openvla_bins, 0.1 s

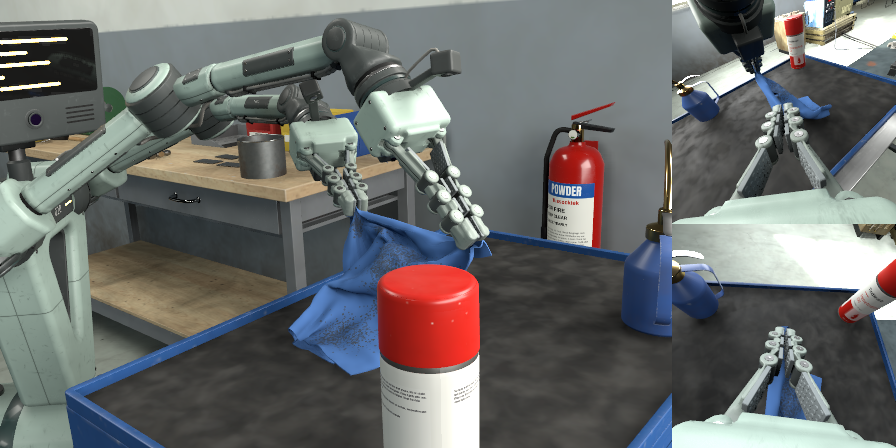R 129 4 680, 43 83 -35, -82 20 -54, 2. L 20 -29 829, 28 58 -76, -96 13 -25, 2. Camera 331, -6 -96 -27

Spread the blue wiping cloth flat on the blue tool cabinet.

122 123 123 126 129 127 0 124 122 124 125 129 128 12
